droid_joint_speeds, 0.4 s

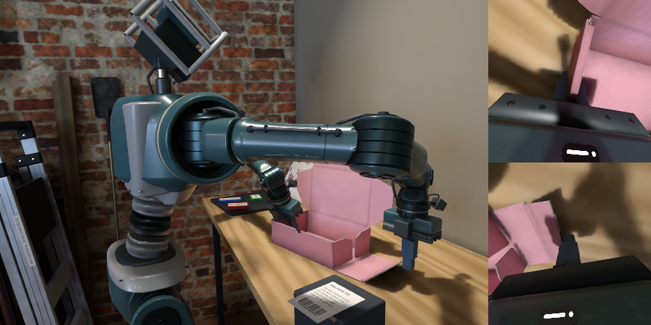R joints 88 59 -106 89 -89 71 -159, 478 -352 49, 0 3 -100, 16 -99 -3, 0. L joints 79 18 -107 107 -130 81 -71, 428 32 20, 40 7 -91, 17 -99 0, 9. Torso joints 445. Base. Camera -169 -823 404, 44 89 -14, 89 -45 -4

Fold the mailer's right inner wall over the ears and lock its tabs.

[0.26, -0.15, 0.14, 0.40, 0.07, 0.32, 0.54, 1.00, 0.04, -0.02, -0.05, -0.01, 0.02, -0.03, 0.03, 0.99, 0.003, 0.000, 0.000, 0.000]
